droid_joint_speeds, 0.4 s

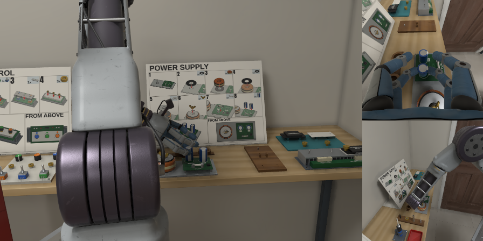R joints -40 46 106 113 -63 58, 825 181 72, 46 -68 -56, -82 -57 1, 40, tips 18 -28 147, 18 28 146, -18 17 145, -18 -16 145. Torso joints 380. Base. Camera -15 -300 476, 81 49 -32, 51 -86 -2

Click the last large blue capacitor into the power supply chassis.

[-0.01, -0.02, 0.02, 0.01, 0.00, 0.00, 0.68, 0.000, 0.000, 0.000, 0.000, 0.000, 0.000, 0.000, 0.000, 0.000, 0.000, 0.000, 0.000, 0.000, 0.000, 0.000, 0.000]
